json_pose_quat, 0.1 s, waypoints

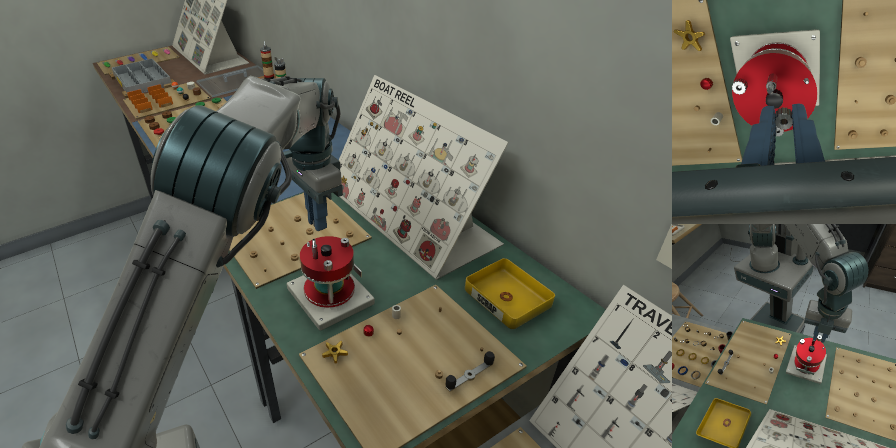R 446 457 180, -1 -1 -100, -22 98 -1, 14. Camera 266 -257 731, 23 76 -61, 94 -33 -5
{"arm": {"position": [0.446, 0.457, 0.180], "rotation": [0.004, 0.112, -0.994, 0.005], "gripper": 0.014}}

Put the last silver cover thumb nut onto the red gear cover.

{"arm": {"position": [0.430, 0.478, 0.167], "rotation": [0.004, 0.263, -0.965, 0.005], "gripper": 0.000}}
